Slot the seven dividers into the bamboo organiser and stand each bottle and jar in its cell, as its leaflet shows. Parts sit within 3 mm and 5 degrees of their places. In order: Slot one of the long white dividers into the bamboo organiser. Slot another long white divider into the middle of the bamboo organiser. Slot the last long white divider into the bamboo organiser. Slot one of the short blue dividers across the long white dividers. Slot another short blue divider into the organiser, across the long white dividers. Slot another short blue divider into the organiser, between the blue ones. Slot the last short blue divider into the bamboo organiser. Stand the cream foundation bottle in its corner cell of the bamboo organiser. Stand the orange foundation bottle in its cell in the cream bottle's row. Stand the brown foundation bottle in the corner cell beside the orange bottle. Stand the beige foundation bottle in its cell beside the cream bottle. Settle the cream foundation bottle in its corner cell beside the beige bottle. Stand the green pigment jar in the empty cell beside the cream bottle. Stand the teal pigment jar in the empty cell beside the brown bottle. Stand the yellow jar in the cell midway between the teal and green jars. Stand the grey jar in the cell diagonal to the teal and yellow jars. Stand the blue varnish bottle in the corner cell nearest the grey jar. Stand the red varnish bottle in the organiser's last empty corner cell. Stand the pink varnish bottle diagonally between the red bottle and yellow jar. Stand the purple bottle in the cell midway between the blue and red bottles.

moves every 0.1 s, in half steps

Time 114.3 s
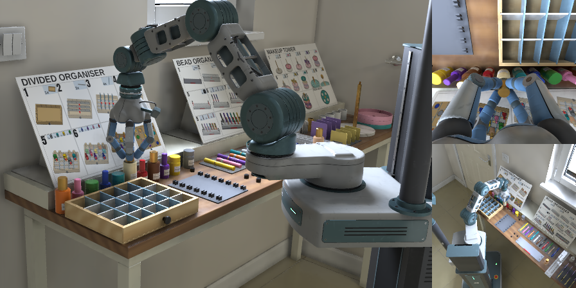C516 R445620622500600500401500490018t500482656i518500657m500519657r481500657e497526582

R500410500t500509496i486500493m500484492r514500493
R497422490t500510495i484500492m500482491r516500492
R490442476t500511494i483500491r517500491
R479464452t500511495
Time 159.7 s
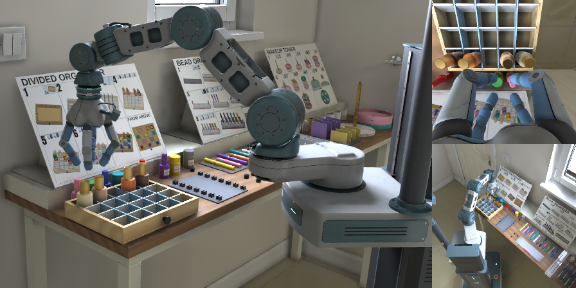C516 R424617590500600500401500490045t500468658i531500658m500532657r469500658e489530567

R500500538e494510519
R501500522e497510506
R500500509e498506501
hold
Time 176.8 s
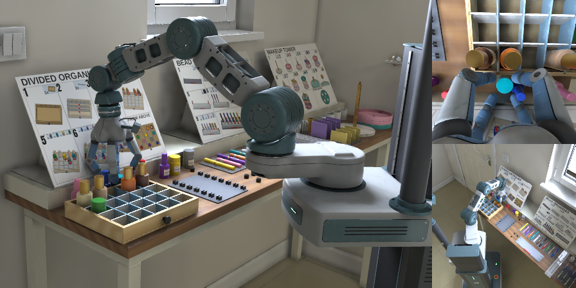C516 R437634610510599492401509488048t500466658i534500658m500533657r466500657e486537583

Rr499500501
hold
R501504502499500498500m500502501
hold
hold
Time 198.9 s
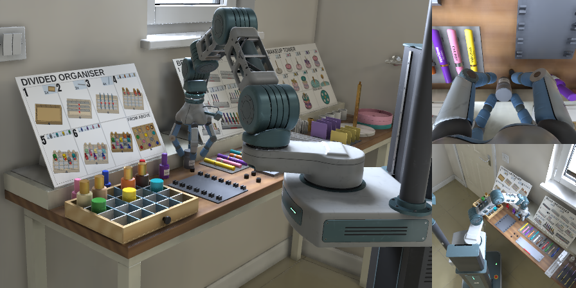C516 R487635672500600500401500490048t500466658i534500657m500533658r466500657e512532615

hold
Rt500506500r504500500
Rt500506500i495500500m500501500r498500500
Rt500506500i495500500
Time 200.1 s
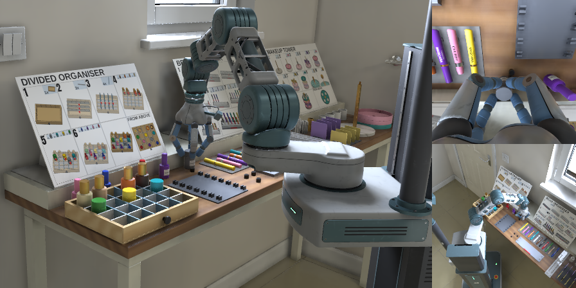C516 R487635672500600500401500490032t500481658i519500658m500532658r467500657e512532615

Rt500510495i488500493m500484494r514500495
R500498500t500512494i484500491m500480492r518500493
R500488500t500508496i491500495m500486494r511500496
R500472500t500507497i492500496
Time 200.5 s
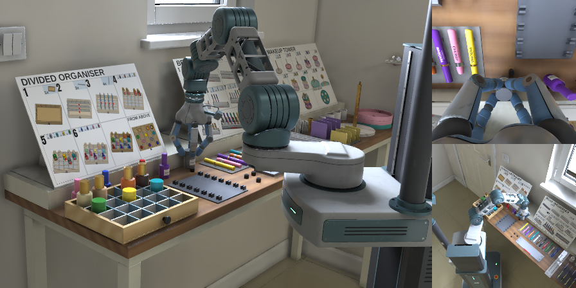C516 R487634672500600500401500490027t500484656i516500656m500530657r470500657e512532615

R500448500m500486495
R498430496
R496426484500502500500i491500496r511500496
R493438465t500509496i489500495m500483494r513500495
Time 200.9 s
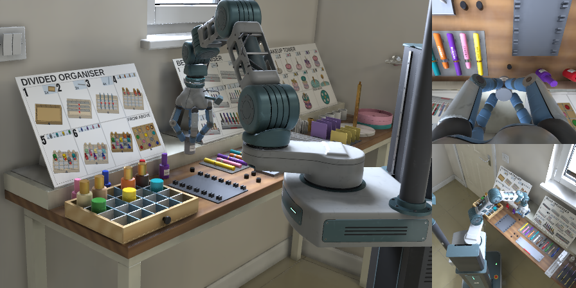C516 R486621671500600500400500490028t500484657i516500656m500530657r470500657e513526610

R485464438500504500500t500510495i487500493m500481492r515500494
R479484414t500509495i489500494m500483493r513500495
R474496399499504498500t500507496i492500496m500486494r510500496
R474500396499506498500t500507497
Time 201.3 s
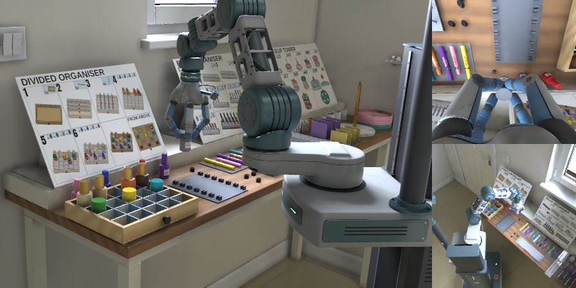C516 R483616654500600501400500493027t500484656i516500656m500530657r470500657e514520596

R474500396499508498500t500508496i491500495m500484493r512500495
R474500396500506500500t500509496i489500495m500482493r514500495
R476500395498506501500t500511495i487500494m500481492r516500494
R476500395497506499500
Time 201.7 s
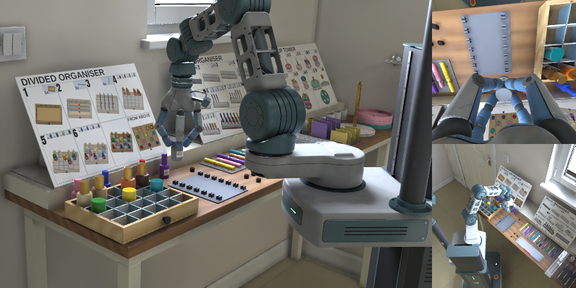C516 R478616631499600501400500498027t500484656i516500656m500530657r470500656e515516580

R474500396499506498500i487500493
R473500394500504500500
R473500394498504501500
R474500396498506501500
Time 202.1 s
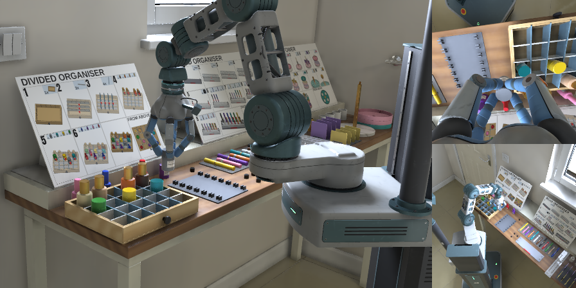C516 R473616609500600501400500502027t500484657i516500656m500530657r470500657e517513566

R474500400499506498500
R476500404499504498500
R482500419498504501500
R484500436498504501500
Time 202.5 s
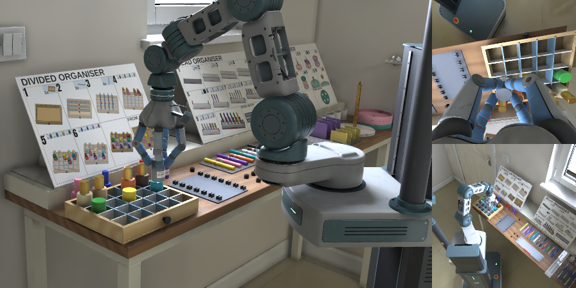C516 R468616588500600500400500506027t500484657i516500656m500530657r470500657e520512555

R489500458
R493500474t500508496i491501495m500483493r513501495
R499500489t500507497i493501497m500486495r511501496
Ri493501497r511501496
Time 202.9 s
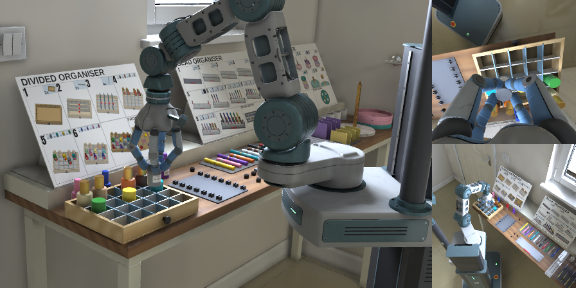C516 R467616582500600500400500507027t500484657i516500656m500530657r470500657e520512553

R500500500i493501497r511501496
Ri493501496m500486494r511501496
hold
hold
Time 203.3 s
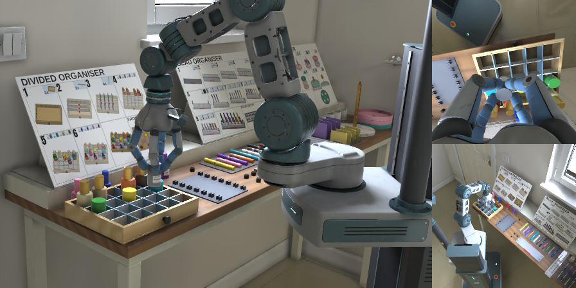C516 R467616582500600500400500507027t500484657i517500656m500530657r470500657e520512553

R503504496
R507512492
R507528492e494508494
R504542495
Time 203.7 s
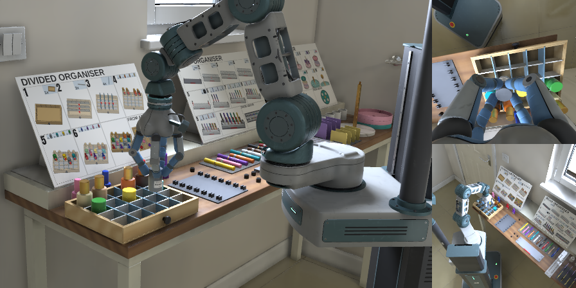C516 R468620580500600500400500507027t500484657i517500656m500530657r470500657e520512552

R501548497i492501496m501485494r512501495
R500548500t500509496i490501496m501483493r513501495
R502544499t500510495i489501495m501481492r515501494
R502538499i488501494m501480491r516501493
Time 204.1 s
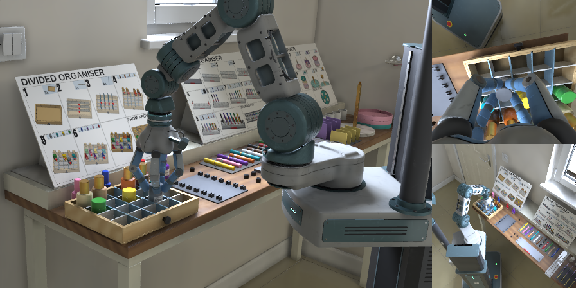C516 R468630580500600500400500507027t500484657i516500656m500530657r470500656e514515554

R500528500i488501493r516501493
R500518500t500510495i488501494r516501494
R500508500t500507497i494501497m501486495r511501496
Ri494501497m501486495r510501496
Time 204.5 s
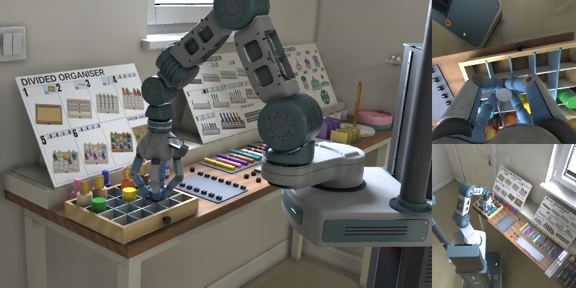C516 R468633580500600500400500507027t500484657i517500656m500530657r470500656e512517556

Rt500508496i492501496m501484494r512501495
Rt500509495i490501495m501482492r514501494
Rt500508496i491501496m501486494r512501496
Rt500502499i497500499m500495498r504500499
Rt500499500i501500500m500501500r499500500
Rt500496500i504500500m500503500r497500500
Rt500495500i505500500m500505500r495500500
Rt500482500i517500500m500512500r487500500
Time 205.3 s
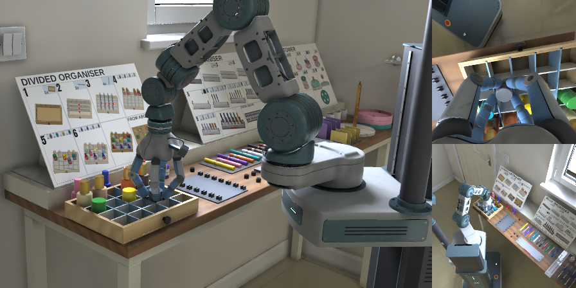C516 R468634580500600500400500507036t500479657i521500656m500534657r466500657e512517556

Rt500485501i514500501m500509500r490500501
Rm500503500r496500501
R500498500m500495500r504500500
R500488500r508500500
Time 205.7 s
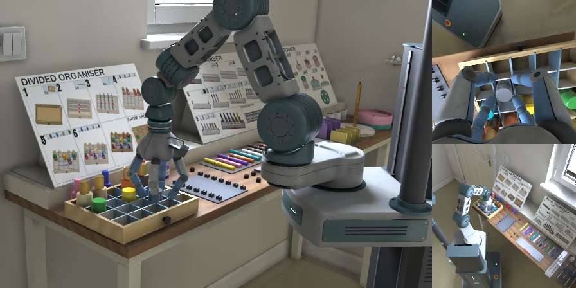C516 R468633580500600500400500507053t500466658i533500657m500538657r461500657e512517556

R500480500m500494500
R500476500m500497500
R500480500
R500488500
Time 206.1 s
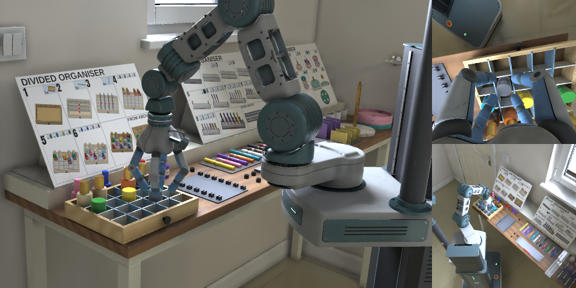C516 R468629580500600500400500507050t500466658i533500657m500534657r466500657e515515554

hold
hold
hold
R500490500t500505500i496500500m500490500r509500500
R500474500
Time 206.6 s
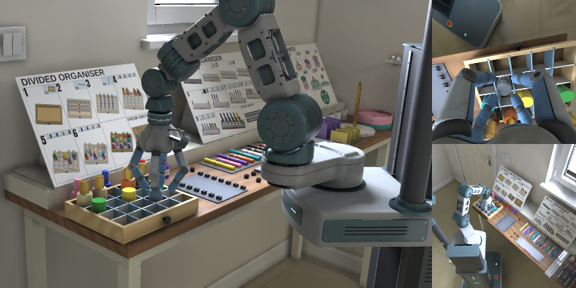C516 R468628580500600500400500507048t500466658i533500657m500533657r467500657e515515554

R500454500t500505500i496500500m500495500r504500500
R495440503t500505500i496500500m500496500r504500500
R481446512500498500500t500505500i496500500
R466462525500496500500i496500500m500498500
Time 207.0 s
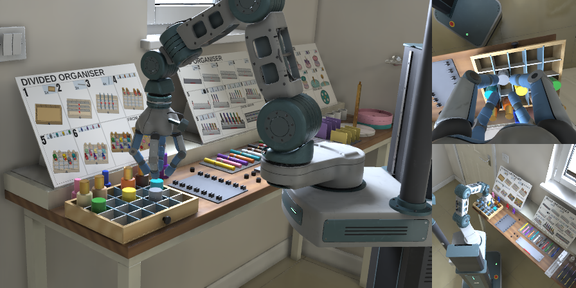C516 R467617581499600500400499506033t500473658i528500657m500525657r474500657e520512552

R442482540499492498500t500502499i497500499m500497499r503500499
R425494551499490498500t500503498i496500498m500495498r505500498
R415502558500490500500t500501500i499500500m500500501r500500501
R414502559501490502500t500500501m500501501r499500501
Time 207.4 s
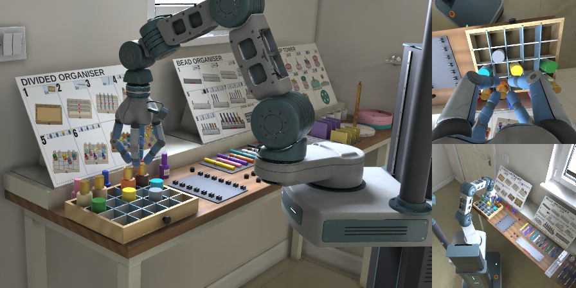C516 R452615591501600500400501500026t500477656i524500656m500522656r478500656e508517561

R416502556501488502500t500499501
R423504552501488502500i500500501
R436506545499490503500m500501500
R450508533499494503500
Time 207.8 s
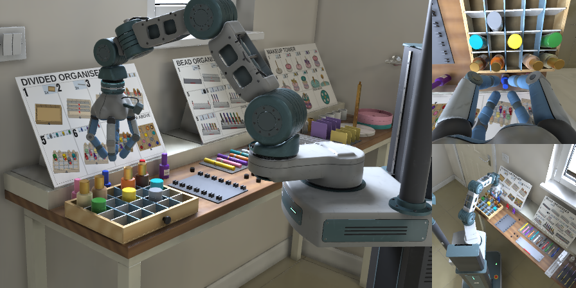C516 R435615601501600500400501492029t500476657i525500657m500524658r476500657e495525571

R467510522501496502500
R481510512
R494506506
hold
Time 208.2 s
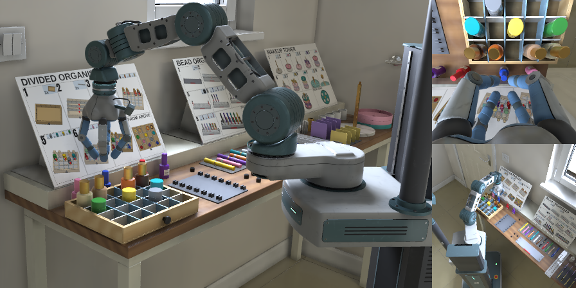C516 R430617605500600500400500490030t500476657i525500657m500524658r476500657e491528574

R500500500
hold
hold
R500508500
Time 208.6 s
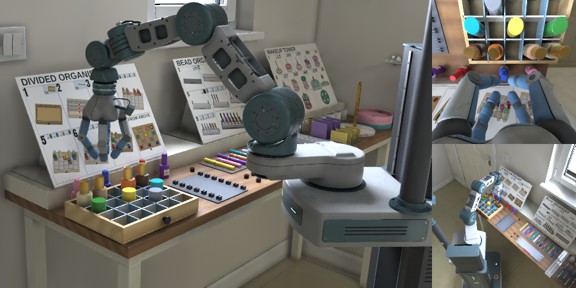C516 R430617605500600500400500490030t500476657i525500657m500524658r476500657e491528574

R501518497
R501536497
R502548499
R502550499
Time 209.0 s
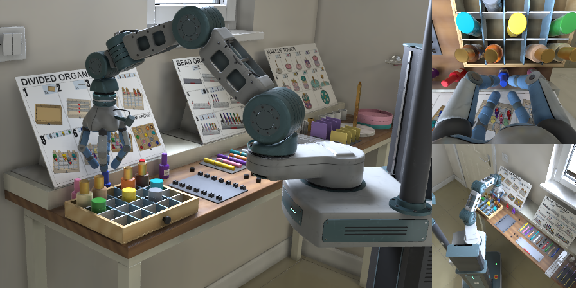C516 R431626604500600500400500490030t500476657i525500657m500524658r476500657e490530575

R502544499
R500530500
R500520500
hold
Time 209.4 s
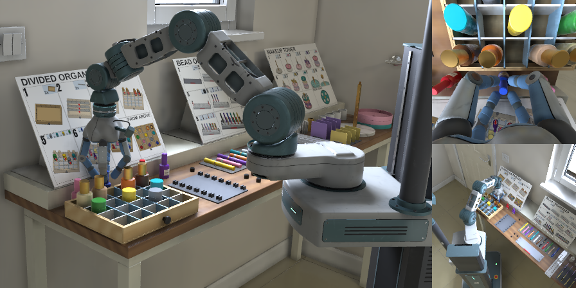C516 R431632604500600500400500490030t500476657i525500657m500524658r476500657e488533576

hold
hold
Rt500505500i495500500m500495500r505500500
hold
Rt500505500i495500500m500495500r505500500
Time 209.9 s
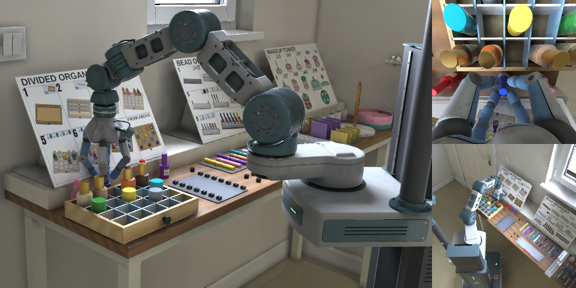C516 R431632604500600500400500490023t500479657i522500658m500522658r479500658e488533576

Rt500505500i495500500m500495500r505500500
Rt500505500i495500500m500495500r505500500
Rt500505500i495500500m500495500r505500500
Rt500501500i495500500m500497500r505500500
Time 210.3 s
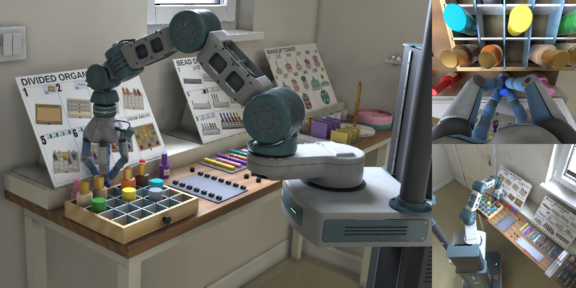C516 R431631604500600500400500490014t500484658i517500658m500517658r483500658e488533576

Rt500503498i496500497m500495497r505500497
Rt500507496i489500494m500488494r511500494
Rt500512493i483500489m500482489r518500489
Rt500512494i482500490m500482490
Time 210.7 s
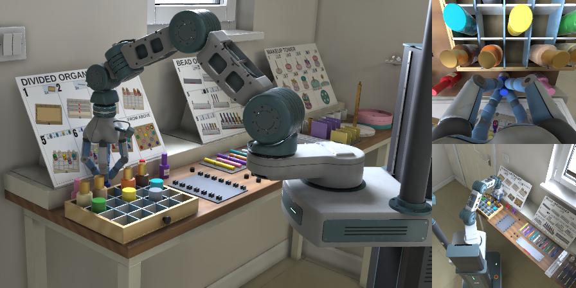C516 R431632604500600500400500490012t500485657i515500657m500516657r485500657e488533576

Rm500482490
R500494500
R500482500e505500493
R500462500
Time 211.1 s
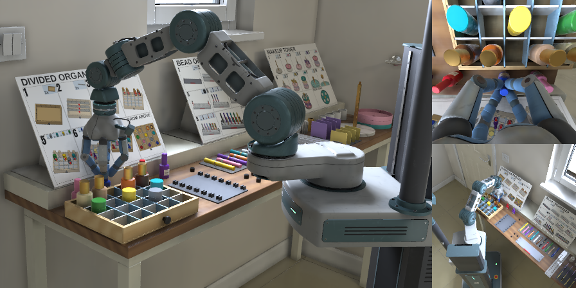C516 R431629604500600500400500490011t500485657i515500657m500516657r485500657e488532575

R502438499
R500416500
R501404502
R504408498
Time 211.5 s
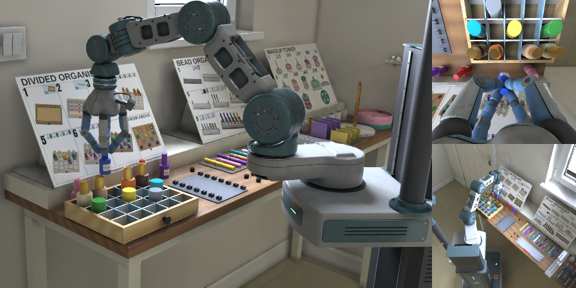C516 R431611604499600501400499490011t500486657i515500657m500516657r485500657e493527573

R509422495
R526444489
R551468480
R574486470
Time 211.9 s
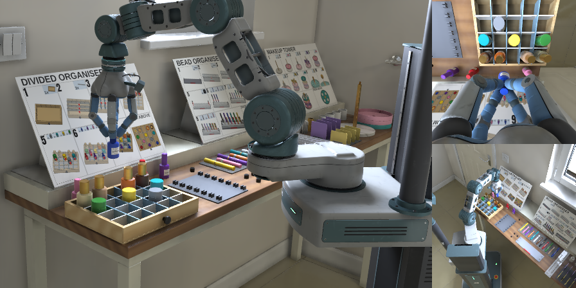C516 R439601601499600500400499490011t500486657i515500657m500516657r485500657e500521569

R590496464
R595498461
R597500460
R598502459
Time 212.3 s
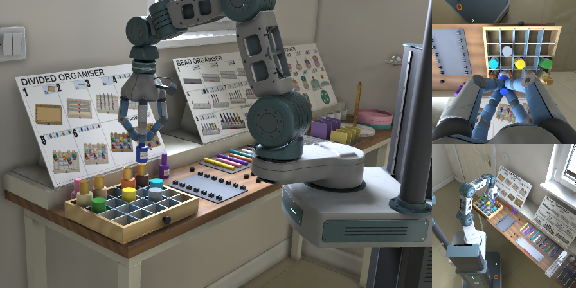C516 R459601593499600500401499490011t500486657i515500657m500516657r485500657e516513559

R598504459
R593512462
R586526466
R569538472
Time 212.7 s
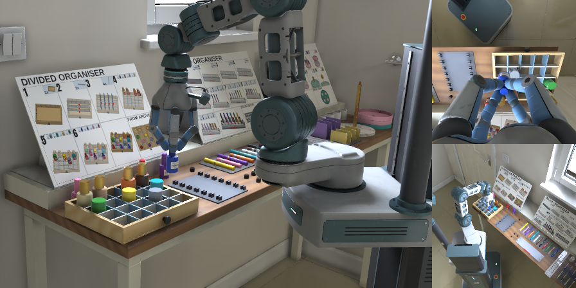C516 R478605586499600500400499490011t500486657i515500657m500516657r485500657e531509549

R547544482
R525540491
R510530497
R504518498
